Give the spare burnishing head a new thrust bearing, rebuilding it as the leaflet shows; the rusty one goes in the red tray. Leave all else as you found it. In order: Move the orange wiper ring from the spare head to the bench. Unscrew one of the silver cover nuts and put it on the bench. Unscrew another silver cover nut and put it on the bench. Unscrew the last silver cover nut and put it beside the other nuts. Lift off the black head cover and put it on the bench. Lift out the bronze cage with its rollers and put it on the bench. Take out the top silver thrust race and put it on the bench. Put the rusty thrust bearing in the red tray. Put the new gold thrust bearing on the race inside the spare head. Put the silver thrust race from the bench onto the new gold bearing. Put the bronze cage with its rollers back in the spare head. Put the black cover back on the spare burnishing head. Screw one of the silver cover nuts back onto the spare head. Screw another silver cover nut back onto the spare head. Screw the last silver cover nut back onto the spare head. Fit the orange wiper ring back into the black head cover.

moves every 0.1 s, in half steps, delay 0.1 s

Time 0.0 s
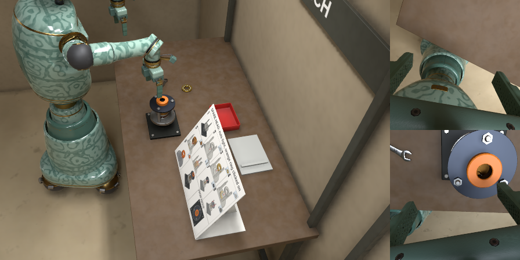C548 R469772556500600500547500412110e412702514 L420768658501600500547500412110e384700720

hold
R497494499e497490504 L497494499
R497482499e495468507 L497482499e489474492
R497466499e494450510 L497466499e482452487
R497452499e494440510 L497454499e481444485
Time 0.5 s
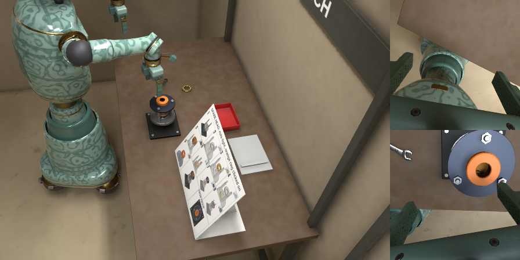C548 R469769556500600500548500412110e411696516 L420764658501600500547500412110e382695718

R499444498501500497500e492438511 L497446499e480444487
R499450498e494446505 L500450500e484450490
R498458501500500500500e499454503 L500458500e489456492
R500460500e502456504 L500460500e489458492
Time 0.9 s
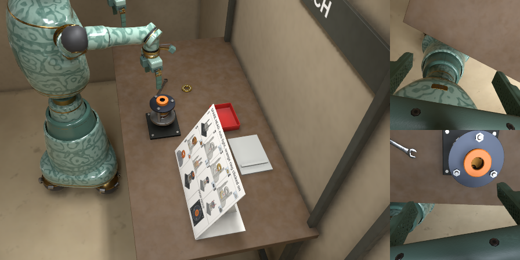C548 R468758556500600500548500412110e410684517 L420753658501600500547500412110e379684716

R500460500e501456502 L500458500e490458494
R500458500e501456502 L498458501e490458494
R500460500e501456502 L498462501e493460495
R500460500e501456502 L500462500e493460495
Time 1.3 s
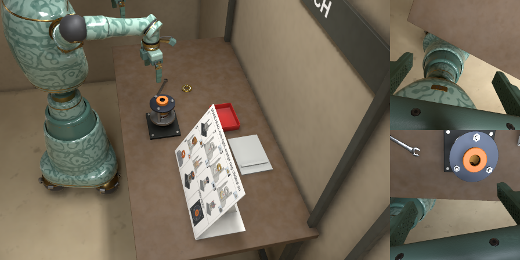C548 R468749556500600500548500412110e410674518 L420744658501600500547500412110e377675714

R501464502e503458501 L503464501e495460494
R501476502e507466501 L501476502e498468496
hold
hold
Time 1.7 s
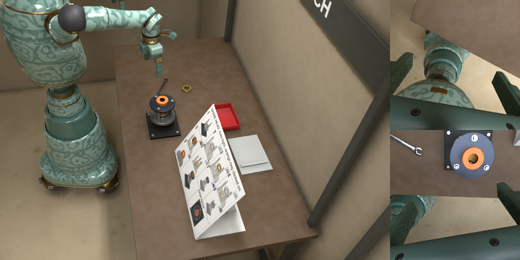C548 R469744556500600500548500412110e411668518 L420739658501600500547500412110e376668714

hold
L500496500
hold
L498498501
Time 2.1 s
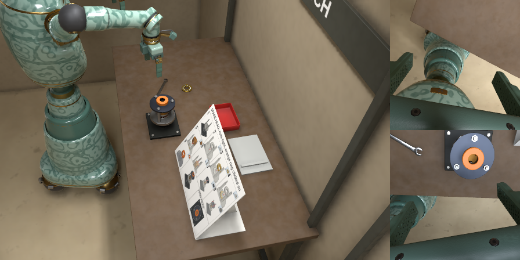C548 R469744557500600500548500412110e411668518 L420739658501600500547500412110e376669714

L496500511
L490502525500498500500
L481506547
L475510566500496500500
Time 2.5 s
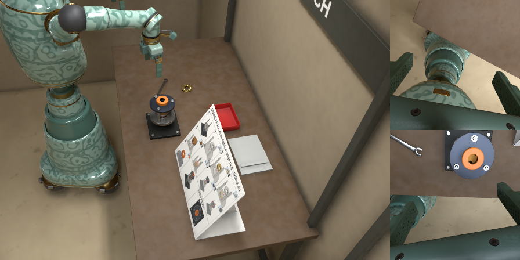C548 R469744556500600500548500412110e411668518 L418740664501600500548499412110e373669718

L469512582500496500500
L467514590500496500500
L466514593501494502500
L466514593501494502500
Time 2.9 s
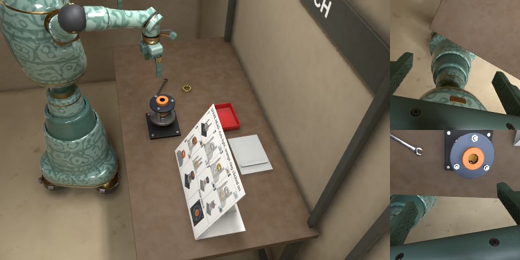C548 R469744557500600500548500412110e411668518 L412743683501600499551499414110e361673733

L466514593501496502500
L465514591501496502500
L468514583503494501500
L473512571
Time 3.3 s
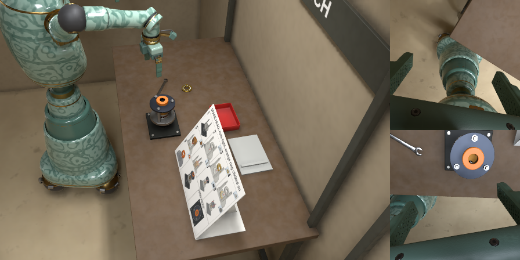C548 R469744557500600500548500412110e411668518 L404747702500600499554499416110e347679744

L482506549500498500500
L488504530
L495502513
hold
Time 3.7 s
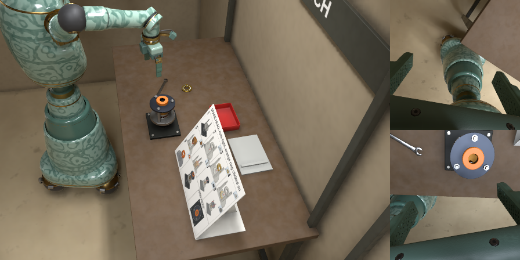C548 R469744557500600500548500412110e411668518 L402748709500600499555499416110e341682748

L500498500
hold
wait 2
B500499499
B500495498
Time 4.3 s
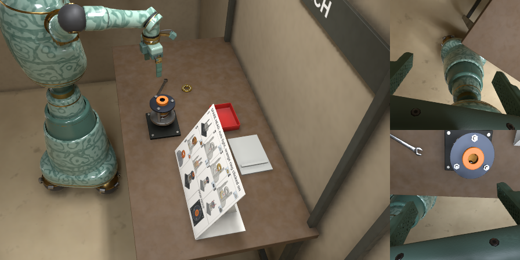C548 R469744557500600500548500412110e411668518 L402748710500600499555499416110e341682748

B501490496
B501485494
B501480492
B501475490
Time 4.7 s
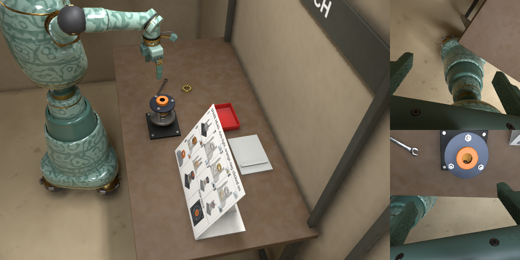C548 R470744551500600500546500411110e412668511 L406748705500600499554499416110e347682742

B501470488
B501466487
B501462485
B502458483
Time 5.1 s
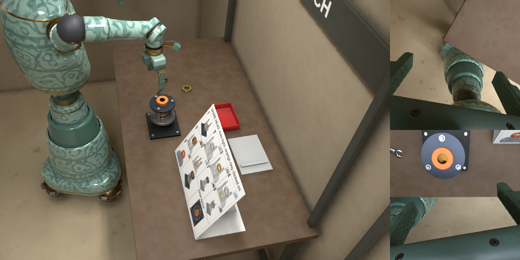C548 R474744534500600500543500410110e415668496 L415748690500600499551499414110e358682729

B502454482
B502451481
B502449480
B502447479
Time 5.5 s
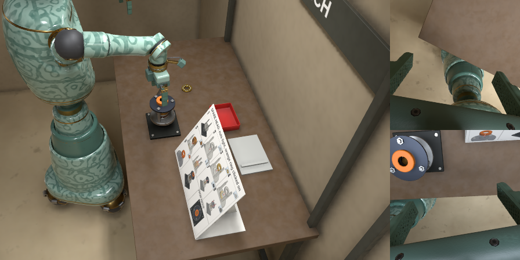C548 R479744509500600500538500407110e418668474 L429748669500600499546499411110e375682710

B501445478
B501444478
B502443478
B502442477
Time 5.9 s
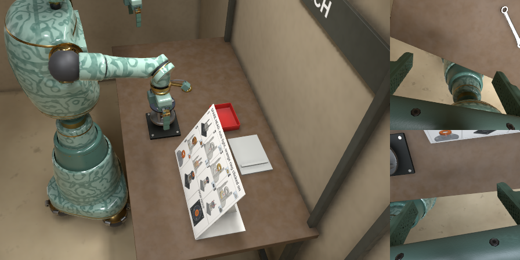C548 R483744480500600500532500405110e420668448 L443748642500600499540499408110e392682687

B502443477
B502444478
B502444478
B502446479
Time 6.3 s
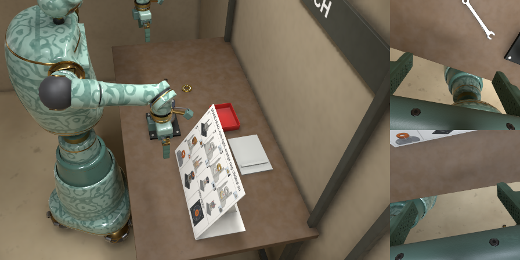C548 R486744449500600500525500403110e420668422 L457748613500600499533499406110e409682662

B502448480
B501450480
B501453481
B502456483
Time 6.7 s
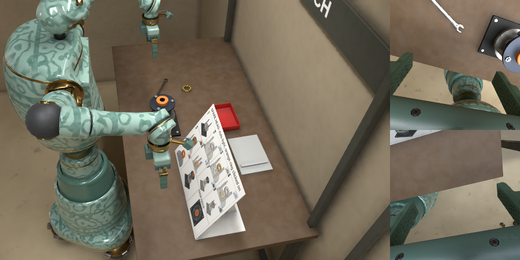C548 R486744421500600500519500402110e418668399 L467748587500600499528500404110e422682639

B502460484
B501464486
B501468487
B501473489
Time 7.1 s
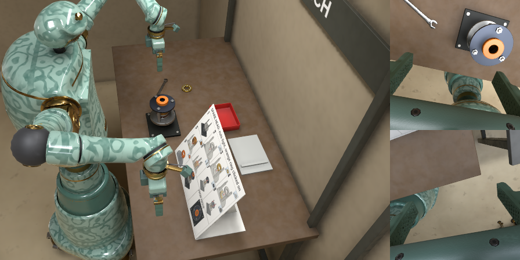C548 R485744400500600500515500401110e417668382 L474748566500600500523500403110e430682621

B501478491
B501482493
B501487495
B500493497
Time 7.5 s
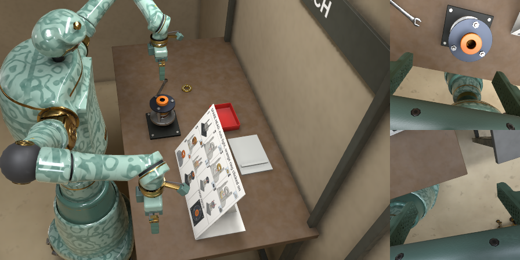C548 R484744388500600500512500401110e415668373 L477748555500600500521500402110e434682612

hold
hold
hold
hold
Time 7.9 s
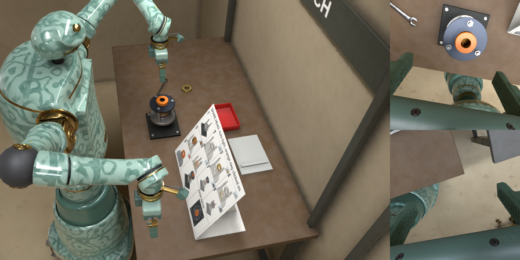C548 R483744387500600500512500401110e415668373 L477748554500600499520499402110e435682612

hold
hold
hold
hold
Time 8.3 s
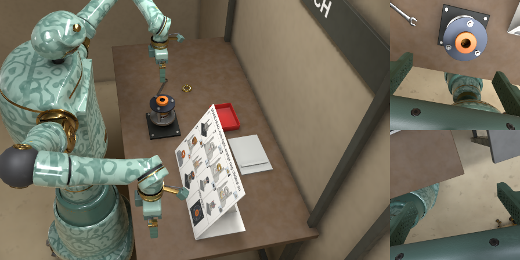C548 R483744387500600500512500401110e415668373 L477748554500600499520499402110e435682612

hold
L500510496
L503522492
L505544484
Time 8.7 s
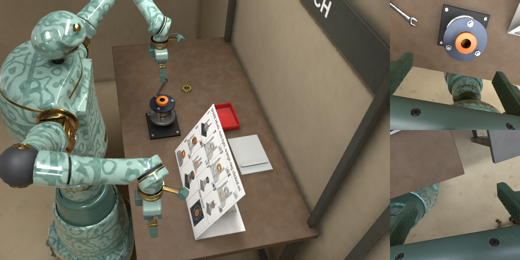C548 R483744387500600500512500401110e415668373 L477750553500600500520500402110e436683611

L507562479500498500500
L508570476
L508568476500498500500
L506552481
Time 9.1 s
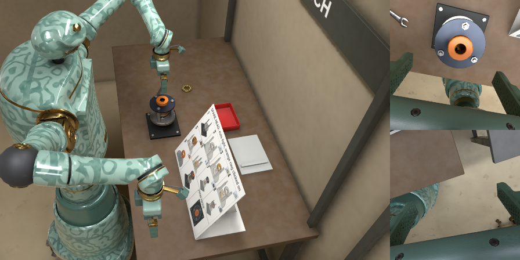C548 R483744387500600500512500401110e415668373 L479763549499600500521500402110e444689608

L503532487
L500514496
L500504500
hold
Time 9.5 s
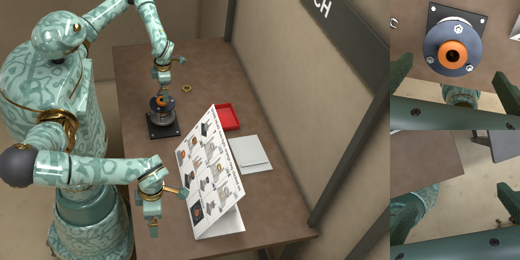C548 R483744387500600500512500401110e415668373 L480769547500600500522500402110e446691606

hold
L498508501502500499460
L496518502502500499460
L495532503500500500460
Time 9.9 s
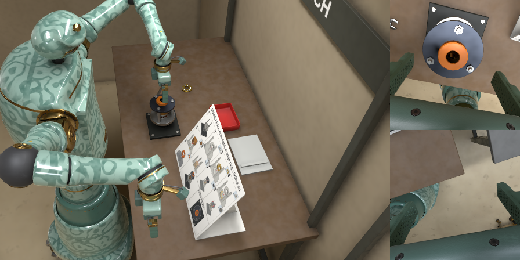C548 R483744387500600500512500401110e415668373 L480771547500600501522501402076e447692606

L495542503
L496544502
L498538501499498498500
L498530501
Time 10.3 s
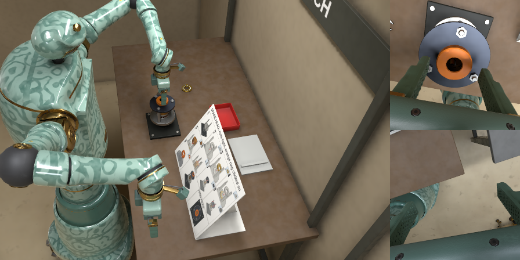C548 R483744387500600500512500401110e415668373 L479780547500600500522500402068e449697607

L497522499
L500512500
hold
hold
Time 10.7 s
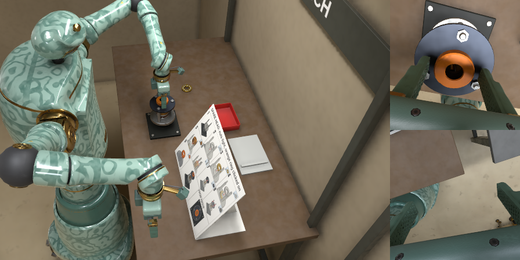C548 R483744387500600500512500401110e415668373 L479783547500600500522500403068e450699606

L498498501500500500481
hold
hold
hold
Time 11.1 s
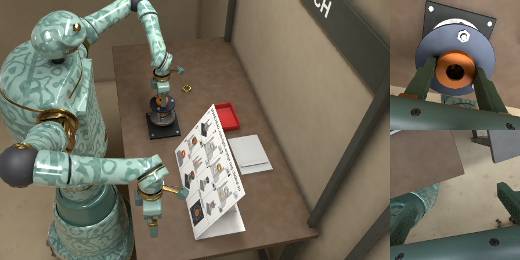C548 R483744387500600500512500401110e415668373 L479783547500600500522500403051e449699607

hold
L499498498500500500496
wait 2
L499488498500500500490
L499476498
L501464502
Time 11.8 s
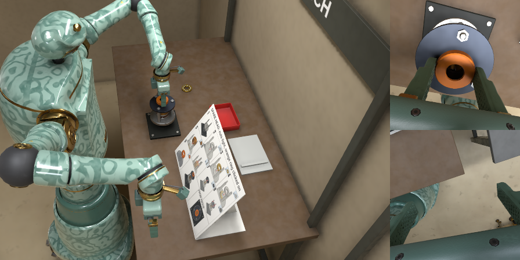C548 R483744387500600500512500401110e415668373 L479781547500600500522500403051e449697607

L507462510
L522472527
L537486544
L551496562
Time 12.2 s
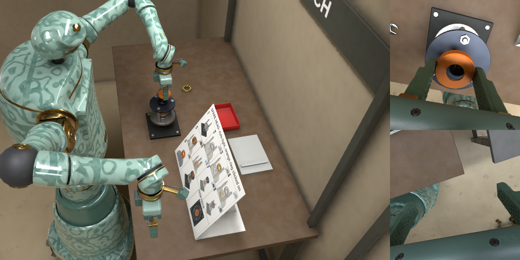C548 R483744387500600500512500401110e415668373 L483775552500600500522500403051e446695609

L561500574
L565510577
L564526575
L557550565
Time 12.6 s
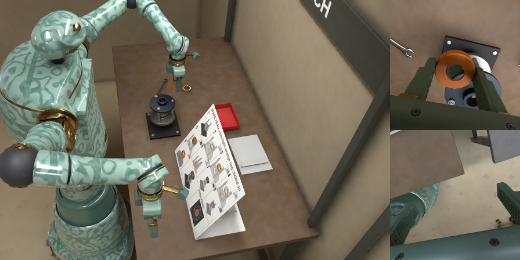C548 R483744387500600500512500401110e415668373 L497777569499600500522500403051e444701612

L548570557
L544580552
L543584550
L542586548
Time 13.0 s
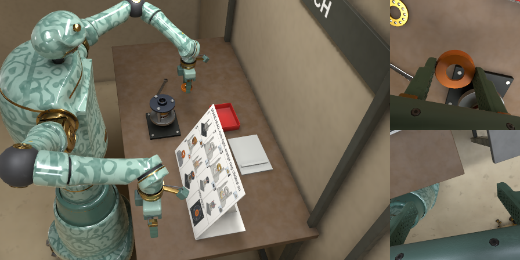C548 R483744387500600500512500401110e415668373 L507794581499600500523500403051e448712611

L539586543
L529586532
L518586518e517552476
L508570507e512536479
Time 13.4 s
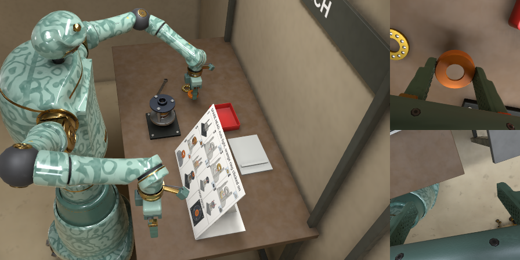C548 R483744387500600500512500401110e415668373 L513812588499600500523501403051e452724606

L503548501499502498500
L499532498
L498524496499500498500
hold
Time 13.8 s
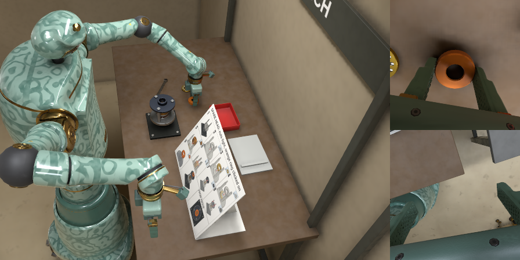C548 R483744387500600500512500401110e415668373 L513821588500600500522500402051e453729603

L500502500
hold
hold
L500502500500500500516
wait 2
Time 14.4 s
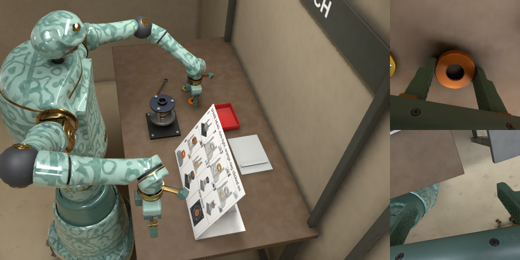C548 R483744387500600500512500401110e415668373 L513821588500600500522500402067e453729603

hold
hold
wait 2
L500486500
L498470501
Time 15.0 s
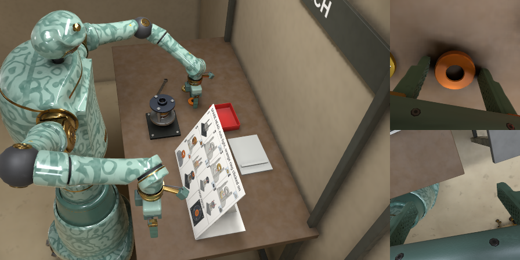C548 R483744387500600500512500401110e415668373 L513821588500600500522500402067e453728603

L495446498
L491432495500506500500
L486432489500538500500
L479444484500576500460
